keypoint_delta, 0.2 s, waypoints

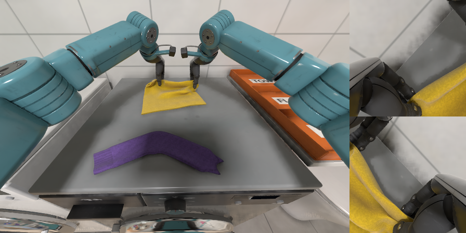R 84 220 484, 0 100 0, -10 0 99, 4, tips 15 31 125, 21 51 126, 2 51 126. L -66 221 509, -1 100 0, -10 0 -100, 2, tips 15 -34 125, 22 -50 126, 1 -51 126. Base. Head 0 40. Camera 260, 0 65 76, 100 0 0

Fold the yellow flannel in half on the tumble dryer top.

R499515512500500506502500497t504538483i497475487m504488493 L501518510500500505499500496t504462482i496524487m503512494 B501500500 E501500
